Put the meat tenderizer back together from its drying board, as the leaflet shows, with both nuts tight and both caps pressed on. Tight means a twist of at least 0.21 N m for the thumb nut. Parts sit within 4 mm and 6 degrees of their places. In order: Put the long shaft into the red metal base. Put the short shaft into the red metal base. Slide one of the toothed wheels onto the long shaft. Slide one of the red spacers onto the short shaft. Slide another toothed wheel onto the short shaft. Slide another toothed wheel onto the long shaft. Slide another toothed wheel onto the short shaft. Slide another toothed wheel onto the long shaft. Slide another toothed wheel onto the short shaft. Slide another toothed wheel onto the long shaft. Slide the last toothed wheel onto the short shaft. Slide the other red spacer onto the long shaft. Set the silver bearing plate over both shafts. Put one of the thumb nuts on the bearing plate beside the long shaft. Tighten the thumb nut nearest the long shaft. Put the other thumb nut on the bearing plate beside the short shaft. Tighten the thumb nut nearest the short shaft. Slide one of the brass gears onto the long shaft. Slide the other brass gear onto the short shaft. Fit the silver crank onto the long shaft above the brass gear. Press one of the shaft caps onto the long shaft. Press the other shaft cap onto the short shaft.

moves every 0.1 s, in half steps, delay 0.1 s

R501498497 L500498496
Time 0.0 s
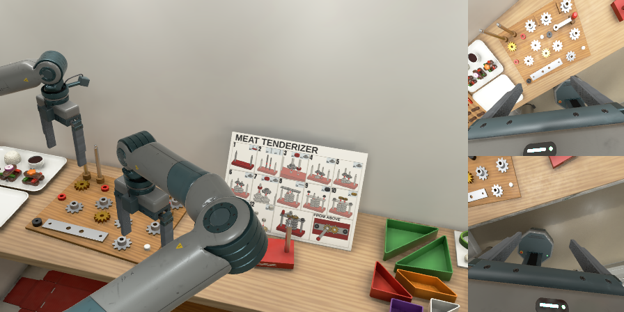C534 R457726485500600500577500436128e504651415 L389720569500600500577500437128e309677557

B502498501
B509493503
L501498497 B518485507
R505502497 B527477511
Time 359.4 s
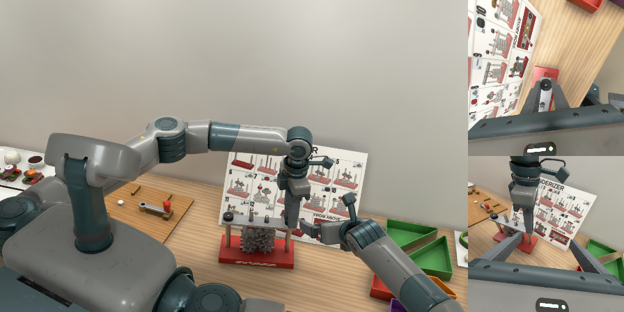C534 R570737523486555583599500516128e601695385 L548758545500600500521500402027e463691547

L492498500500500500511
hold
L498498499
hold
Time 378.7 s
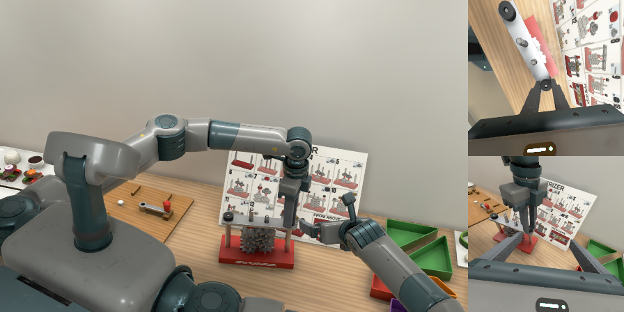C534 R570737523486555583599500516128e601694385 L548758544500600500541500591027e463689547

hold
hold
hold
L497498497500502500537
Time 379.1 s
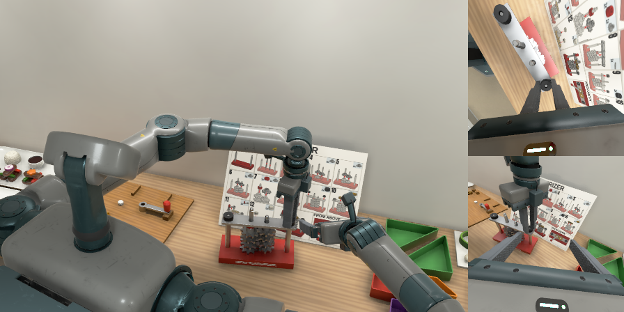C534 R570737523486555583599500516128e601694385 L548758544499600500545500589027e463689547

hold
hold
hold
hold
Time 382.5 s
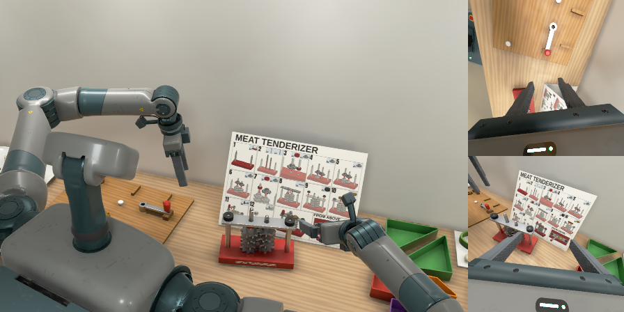C534 R570737523486555583599500516128e601694385 L469747581516599506495495600064e375685572

L385530551500480492500
L385532551500480492500
L384532554500478494500
L384530556500478494500
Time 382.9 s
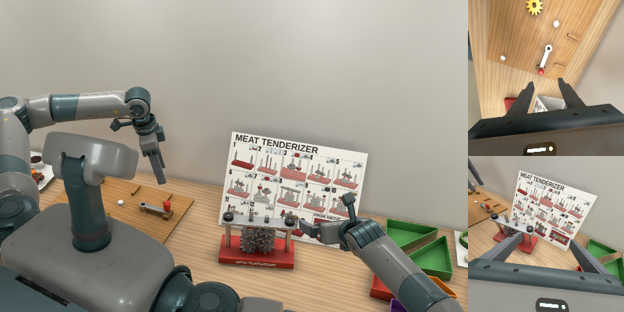C534 R570737523486555583599500516128e601694385 L452752590519598508484495599064e357690567

L383528556500478494500
L383526556500478494500e411514453
Re501500504 L383526556502478493500
L382526554502480493500
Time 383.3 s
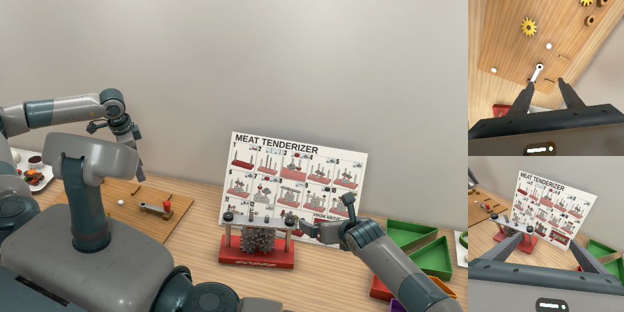C534 R569737523486555583599500516128e601694385 L434756599522597510472496596064e341693561

L382526552502480493500
L381530550500480494500
L381530550500478494500
L383526550500478494500
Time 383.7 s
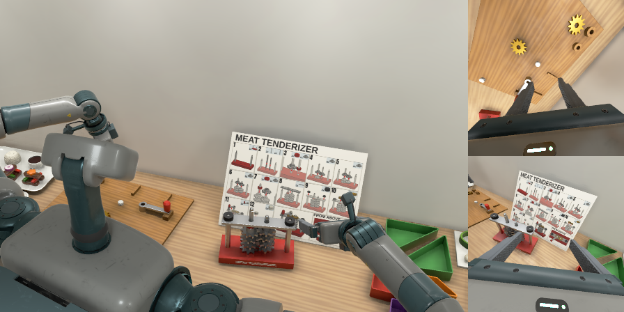C534 R569737523486555583599500516128e601694385 L415761607524596514461497592064e328695553

L385526549500478494500
L387526551502478493500
L393530549502480493500
L401532547502480493500
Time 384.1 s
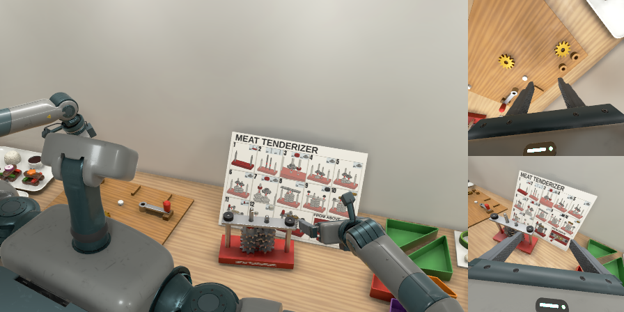C534 R569737523486555583599500516128e601694385 L398765615526595516451499587064e319697545

L415536539501484496500
L428540532501486496500
L446542523501490498500
L461544517501492498500
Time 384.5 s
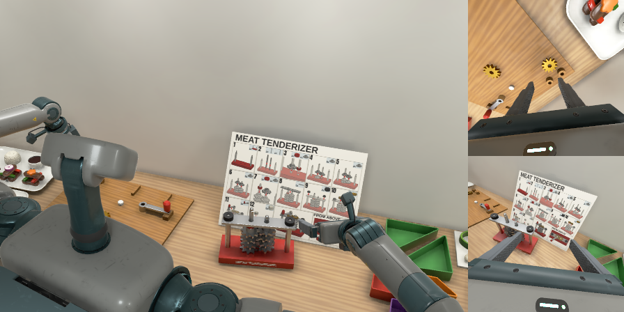C534 R569737523486555583599500516128e601694385 L384771622528594519443500582064e315699541

L475542509
L487540506
L496536501
L499530498
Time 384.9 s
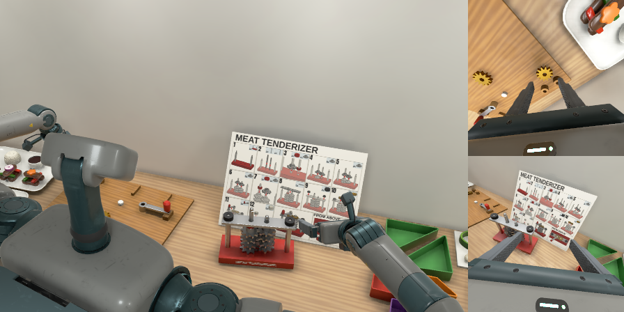C534 R569737523486555583599500516128e601694385 L380778624528594520441500581064e314700540

L499522498
L499514498
hold
L499502498
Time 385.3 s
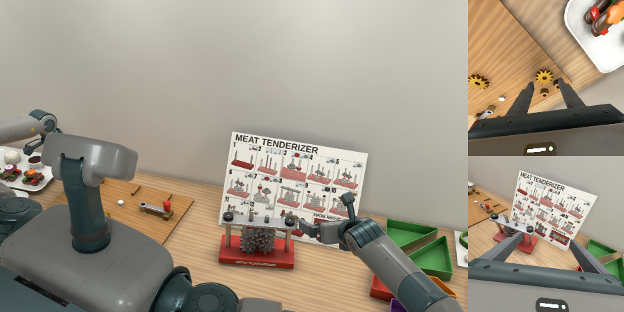C534 R569737523486555583599500516128e601694385 L380782624528594520441500581064e315701541

hold
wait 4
L503498497
hold
hold
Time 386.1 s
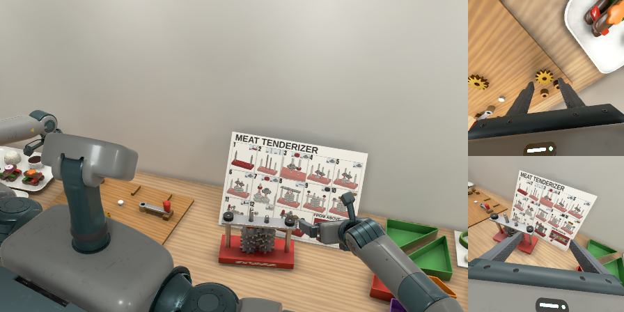C534 R569737523486555583599500516128e601694385 L380783624528594520441500581064e315701541

hold
hold
L501500496500500500503
L501502496
L501506496500500500495
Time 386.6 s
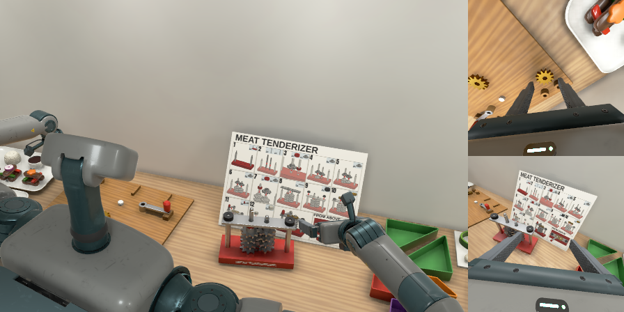C534 R569737523486555583599500516128e601694385 L381783624528594520441500581067e315701541

L501512496
L501518496
L501520496
L501520496
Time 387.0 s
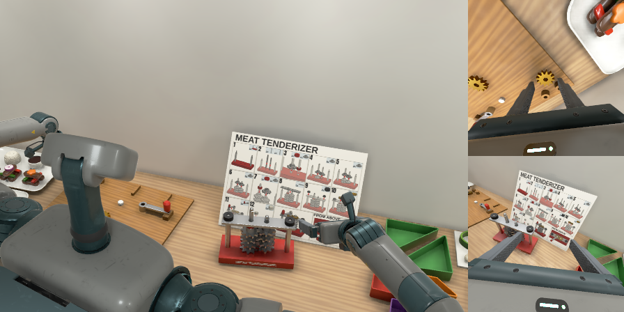C534 R569737523486555583599500516128e601694385 L381785623528594520441500581062e315702541

L501516496
L501512496
L501508496
hold
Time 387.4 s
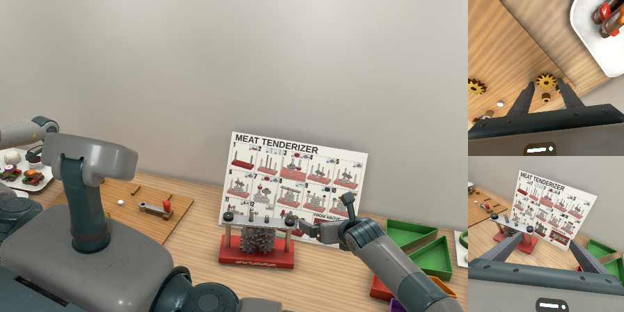C534 R569737523486555583599500516128e601694385 L381788623528594520441500581062e315702541

hold
hold
hold
L499498498500500500460
L499498498500500500460
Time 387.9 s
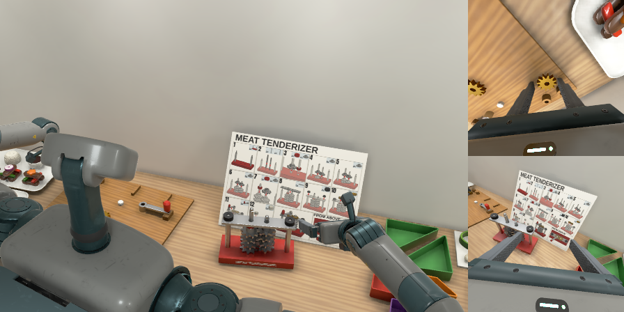C534 R569737523486555583599500516128e601694385 L381789623528594520441500581062e315703541

L499498498500500500460
L499498498500500500490
L499498498500500500490
L499498498500500500490
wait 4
L499496498
L499494498
L499486498
L499476498
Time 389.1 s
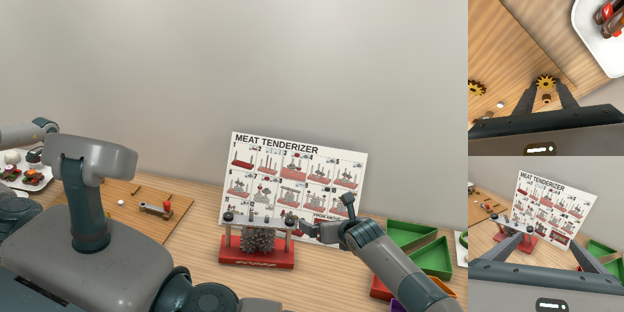C534 R569737523486555583599500516128e601694385 L381788623528594520441500581049e315703541

L499460498
L501448498
L507438494
L513432488
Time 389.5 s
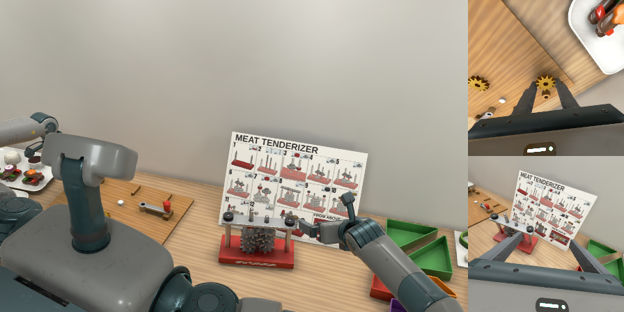C534 R569737523486555583599500516128e601694385 L381783623528594520441500581049e315702541

L526432481
L538434471500502500500e501480502
L554436461
L566440451500504500500
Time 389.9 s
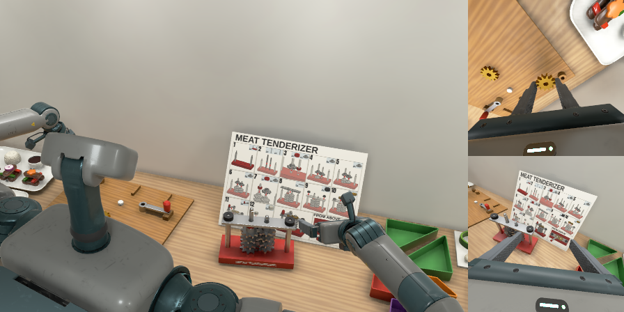C534 R569737523486555583599500516128e601694385 L385773620528594520441500581049e314700540

L582444441500504500500
L593446436500504500500
L600446432500504500500
L599450430500504500500
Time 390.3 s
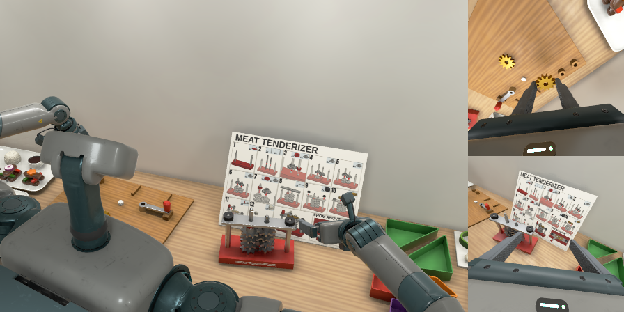C534 R569737523486555583599500516128e601694385 L398764612528594520443500582049e315697541

L601452428500506500500
L601456428e538486535
Re501506502 L603460427499506498500
L605460428499506498500e554482546
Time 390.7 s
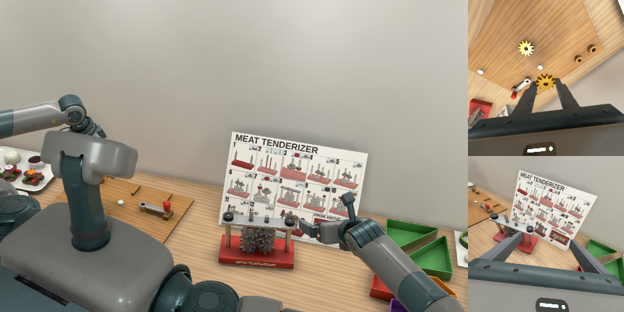C534 R569737523486555583599500516128e601693385 L414757601528594519445499583049e319696545

Re501510502 L606462432499508498500
L608456438500508500500e570476552
L604458439498510501500
L604454441500510500500
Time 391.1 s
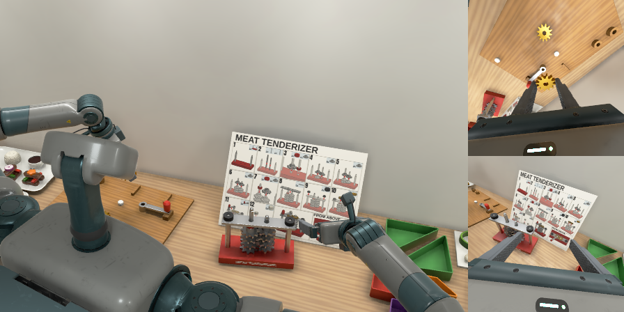C534 R569737523486555582599500516128e601694385 L430752591529594518448500585049e327694552

L605454443500512500500
L607458444500512500500
L610458448499512498500e600472550
L611458450499512498500
